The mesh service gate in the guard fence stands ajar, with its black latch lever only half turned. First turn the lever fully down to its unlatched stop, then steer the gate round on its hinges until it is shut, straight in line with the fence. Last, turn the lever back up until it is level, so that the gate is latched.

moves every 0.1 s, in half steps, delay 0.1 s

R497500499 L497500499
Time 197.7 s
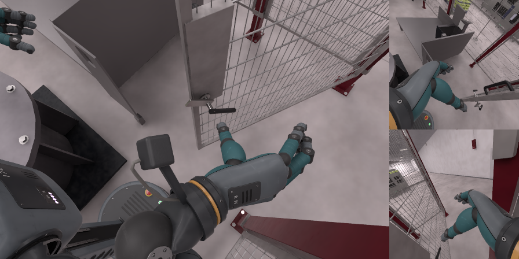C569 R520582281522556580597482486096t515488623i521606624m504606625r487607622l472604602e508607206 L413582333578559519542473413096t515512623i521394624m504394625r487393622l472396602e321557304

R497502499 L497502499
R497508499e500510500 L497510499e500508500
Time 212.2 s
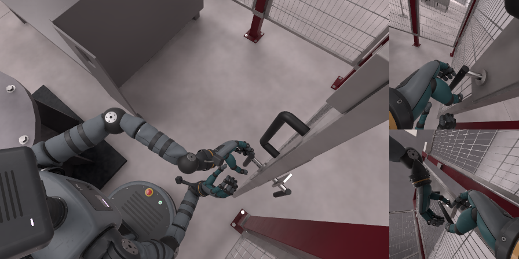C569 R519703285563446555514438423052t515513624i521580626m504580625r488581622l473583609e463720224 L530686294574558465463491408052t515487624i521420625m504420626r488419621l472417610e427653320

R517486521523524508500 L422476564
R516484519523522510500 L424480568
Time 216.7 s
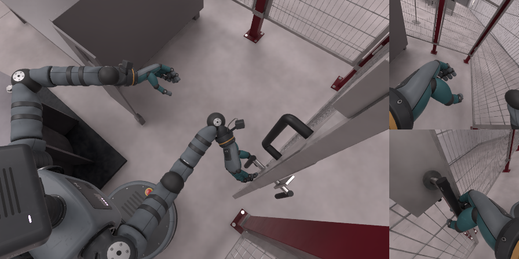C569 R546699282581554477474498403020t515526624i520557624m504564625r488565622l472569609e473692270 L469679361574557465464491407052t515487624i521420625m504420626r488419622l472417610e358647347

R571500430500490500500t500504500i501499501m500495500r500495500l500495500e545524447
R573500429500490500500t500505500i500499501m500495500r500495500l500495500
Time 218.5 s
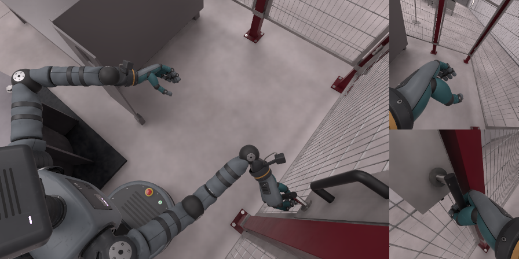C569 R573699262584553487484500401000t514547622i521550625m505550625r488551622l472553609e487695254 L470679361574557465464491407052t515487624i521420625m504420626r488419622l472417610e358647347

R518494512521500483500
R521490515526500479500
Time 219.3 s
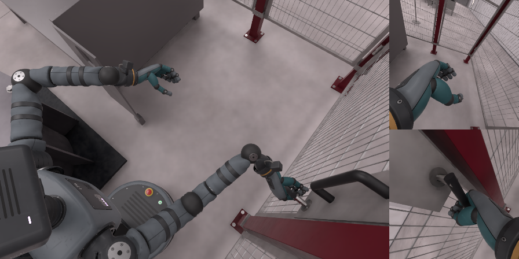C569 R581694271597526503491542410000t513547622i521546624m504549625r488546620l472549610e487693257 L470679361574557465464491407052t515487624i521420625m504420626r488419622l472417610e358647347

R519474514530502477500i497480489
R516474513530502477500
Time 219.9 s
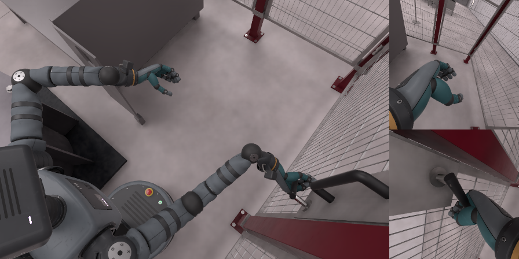C569 R585685276600499507506569428000t512547622i521545624m504549625r488546619l472549610e487693257 L470679361574557465464491407052t515487624i521420625m504420626r488419622l472417610e358647347

R509466507530500477500
R507466506530500477500
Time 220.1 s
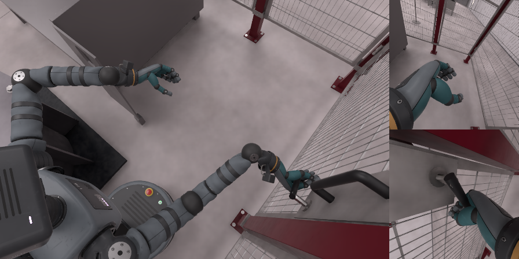C569 R586681277599487506514577437000t512547622i521545624m504549625r488546620l472549610e487693257 L470679361574557465464491407052t515487624i521420625m504420626r488419622l472417610e358647347

R504464505529502475500
R504464505529502475500e510494494
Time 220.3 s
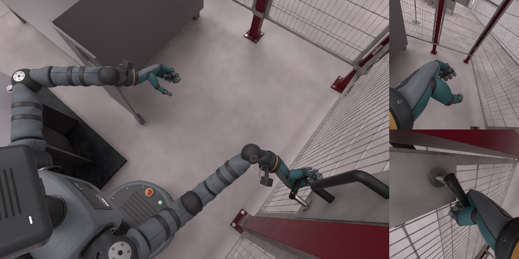C569 R586677278597478504521581446000t512547622i521546624m504549625r488546620l472549610e486693257 L470679361574557465464491407052t515487624i521420625m504420626r488419622l472417610e358647347

R503462503530502477500e516494487
R500464500528500480500e516494487
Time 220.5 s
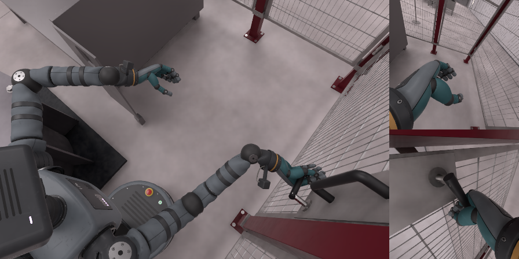C569 R587674278595469501528585454000t512547622i521545624m504549625r488546620l472549610e488693255 L470679361574557465464491407052t515487624i521420625m504420626r488419622l472417610e358647347

R499464498530500477500e514496486
R498464496530502477500e510494492
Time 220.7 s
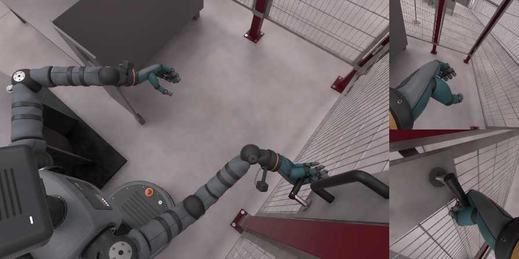C569 R587671278593463499534586461000t512547622i521545624m504549625r488546620l472549610e489694253 L470679361574557465464491407052t515487624i521420625m504420626r488419622l472417610e358647347

R496466495527502481500
R496470495523500482500
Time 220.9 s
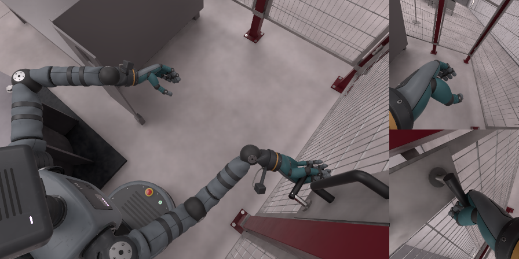C569 R586667278590456494541586470000t512547622i521545624m504549625r488546620l472549610e489694252 L470679361574557465464491407052t515487624i521420625m504420626r488419622l472417610e358647347

R496476495518500486500
R496482495514502492500
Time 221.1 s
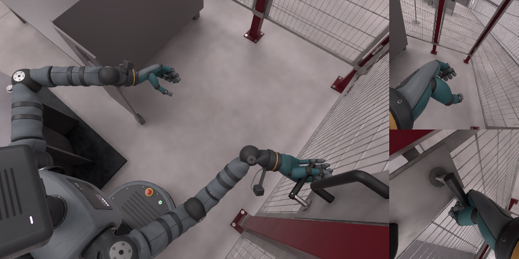C569 R586665277586450491547585477000t513547622i521545624m504549625r488546620l472549610e489694252 L470679361574557465464491407052t515487624i521420625m504420626r488419622l472417610e358647347

R497488497507502497500
hold
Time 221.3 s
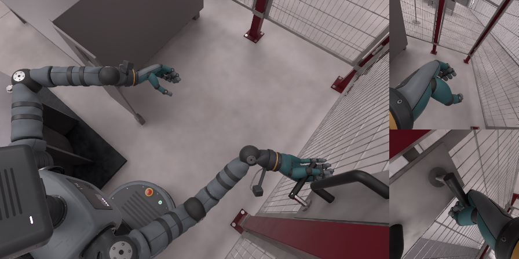C569 R586664277586450490547585478000t513547622i521545624m504549625r488547620l472549610e489694252 L470679361574557465464491407052t515487624i521420625m504420626r488419622l472417610e358647347

hold
R497492499503500501500
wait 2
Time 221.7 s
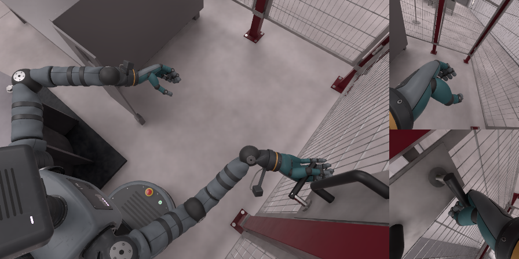C569 R586664277586449490548585478000t513547622i521546624m504549625r488547620l472549610e489695252 L470679361574557465464491407052t515487624i521420625m504420626r488419622l472417610e358647347

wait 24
Rt507524486i498487493m500494496r500503501l500503500
Rt504499498i500508500m499513501r498514503l497517502
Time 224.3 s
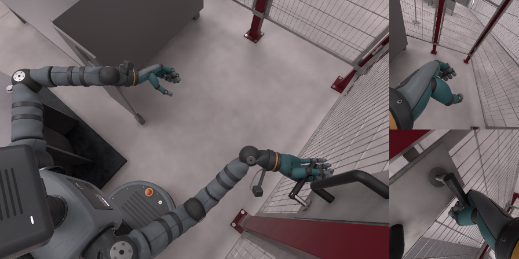C569 R586664277586449490548585478000t512547622i521546624m504549625r488548620l472550609e489695252 L470679361574557465464491407052t515487624i521420625m504420626r488419622l472417610e358647347

R499494498t502472503i501529502m499528502r497529502l499530501
Rt503465504i500533501m500525501r498528500l500525500
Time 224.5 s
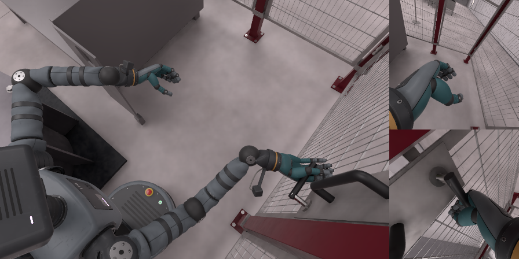C569 R585663278585449490549585479012t514535623i521555623m503567627r486568623l470571611e489694252 L469679361574557465464491407052t515487624i521420625m504420626r488419622l472417610e358647347

Ri501531501m501514499r501519499
Rt501486500i499530500m501512498r502508499l502507498
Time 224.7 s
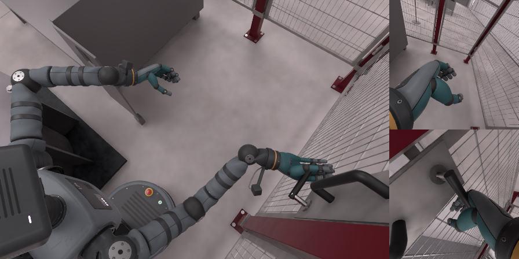C569 R585662278585448490549585479036t515517625i521563623m503574626r486578622l471578610e489694253 L469679361574557465464491407052t515487624i521420625m504420626r488419622l472417610e358647347

R507508491i500530501m501510499 L503500497
R508510488i500531501m501509500 L505500496
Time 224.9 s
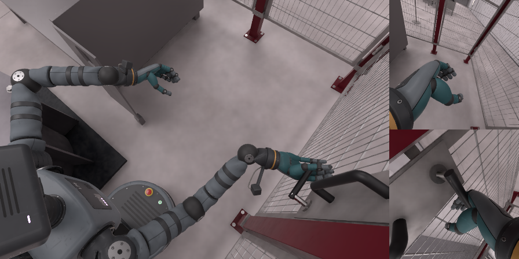C569 R584662279585448490549585479046t515514624i520569622m504579625r487581621l472581609e489694253 L469679361574557465464491407052t515487624i521420625m504420626r488419622l472417610e358647347

Ri501530500m501506500
Ri501530500l500501500 L502498495
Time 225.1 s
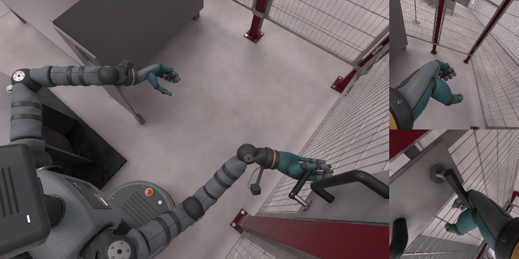C569 R584662279585448491549585480049t515513624i519572622m504581624r487581621l472582609e488694253 L469679361574557465463491407052t515487624i521420625m504420626r488419622l472417610e358647347

R513510484i502531500
Ri502532500m500503501
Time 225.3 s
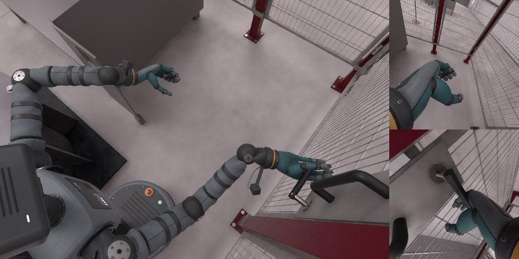C569 R584662279585448491549585480050t515513624i519573622m505583624r487581621l472583609e488694253 L469679361574557465464491407052t515487624i521420625m504420626r488419622l472417610e358647347

R504518494i502533500m500502501
R492528507i503535499e497500503
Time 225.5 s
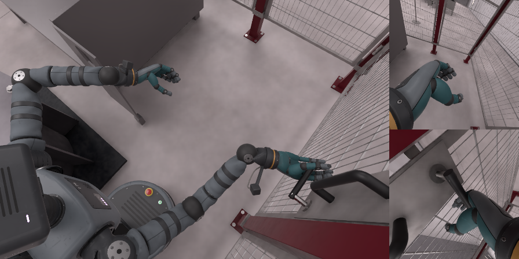C569 R583663280585448491549585480053t515513624i519577624m504584625r488581621l472583609e488695253 L470679361574557465464491407052t515487624i521420625m504420626r488419622l472417610e359647347

R477538522m500498500e496502502
R462546539i504521497m500496500e494504502 L499498498
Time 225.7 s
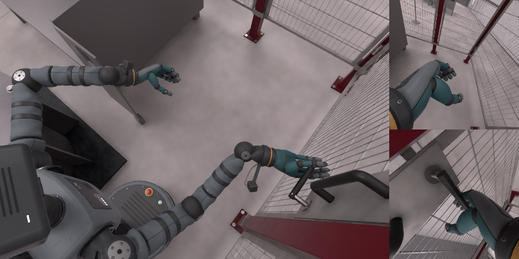C569 R581666282586449489548585479065t515513624i520600623m504584625r488581621l472583609e488695253 L470679361574557465463491407052t515487624i521420625m504420626r488419622l472417610e359647347

R448540553i503502500e496500506
R439530562i500480504e489498520
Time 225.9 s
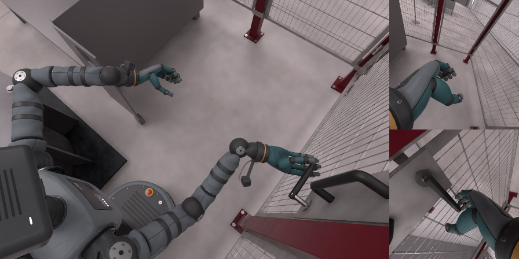C569 R576670288586450489547586479066t515513624i523606622m504581625r488581621l472583609e487695253 L470679361574557465463491407052t515487624i521420625m504420626r488419622l472417610e358647347

R433510559i499475503e479496532
R431492554i498481502e475494538
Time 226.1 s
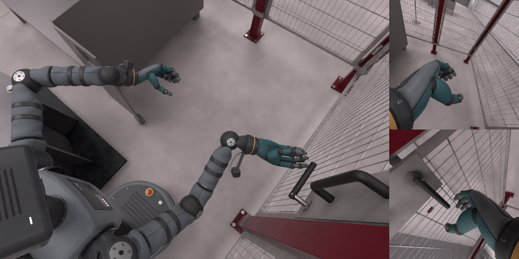C569 R566671297586450490547586479056t515513624i522586625m505581625r488581621l472583609e485695256 L469679361574557465464491407052t515487624i521420625m504420626r488419622l472417610e358647347

R436478543i499491500 L500500496
R440472533
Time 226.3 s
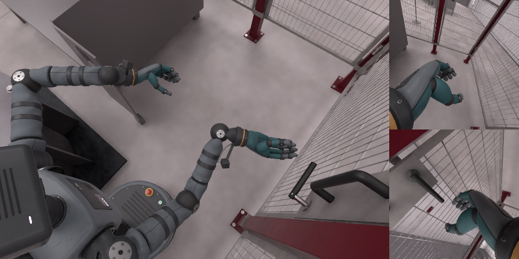C569 R561670301586450490547586479054t515513624i521582626m505581625r488581621l472583609e482695260 L469679361574557465464491407052t515487624i521420625m504420626r488419622l472417610e358647347

R453476523 L502498495
R466482518
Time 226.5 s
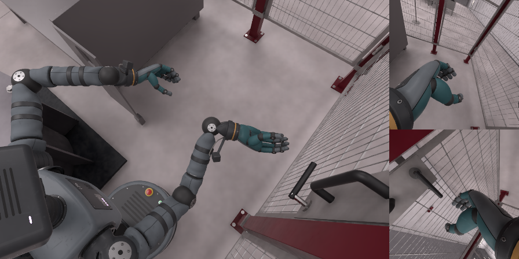C569 R554666304586450490547586479053t515513624i521580625m505581625r488581621l472583609e479694263 L470679361574557465464491407052t515487624i521420625m504420626r488419622l472417610e358647347

R480490510
hold
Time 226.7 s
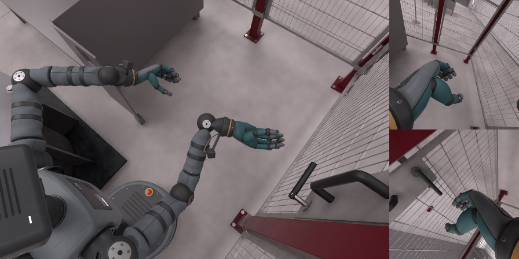C569 R553666305586450489547586479053t515513624i521580625m505581625r488581621l472583609e478694264 L470679361574557465464491407052t515487624i521420625m504420626r488419622l472417610e358647347

hold
hold
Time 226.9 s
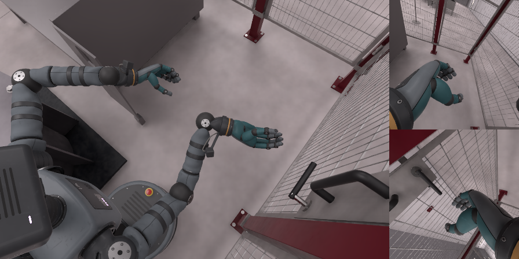C569 R553666305586450489547586479053t515513624i521580625m505581625r488581621l472583609e478694264 L470679361574557465464491407052t515487624i521420625m504420626r488419622l472417610e358647347

L499500498
hold
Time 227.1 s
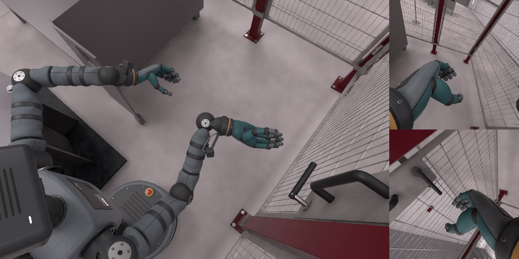C569 R553666305586450489547586479053t515513624i521580625m505581625r488581621l472583609e478694264 L470679361574557465463491407052t515487624i521420625m504420626r488419622l472417610e358647347

hold
hold
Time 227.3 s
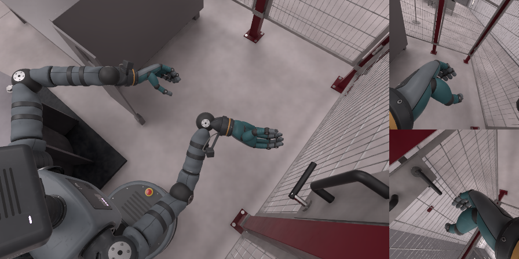C569 R553666305586450489547586479053t515513624i521580625m505581625r488581621l472583609e478694264 L470679361574557465464491407052t515487624i521420625m504420626r488419622l472417610e358647347

hold
R498498496
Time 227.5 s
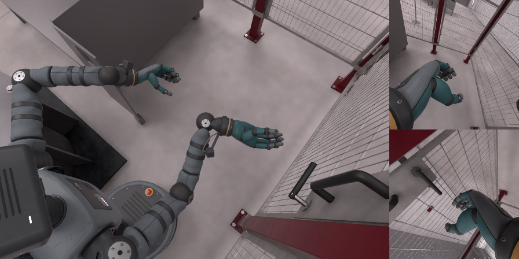C569 R553666305586450489547586479053t515513624i521580625m505581625r488581621l472583609e478694264 L470679361574557465464491407052t515487624i521420625m504420626r488419622l472417610e358647347

done
